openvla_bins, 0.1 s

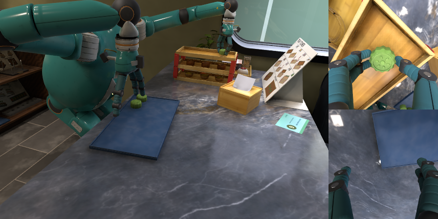R -102 -28 668, -4 89 46, 31 -42 85, 126, tips 0 -75 146, 12 74 147, -12 74 147. L 335 -327 1298, -4 89 45, 28 45 -85, 43, tips 0 30 145, 12 -31 147, -12 -30 146. Base. Camera 472, 4 -89 -46

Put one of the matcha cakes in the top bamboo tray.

128 128 128 128 128 128 255 128 128 128 128 128 128 128 128 128 128 129 129 128 128 128 57 128 128 128 128 128 128 128 128 128 128 128 128
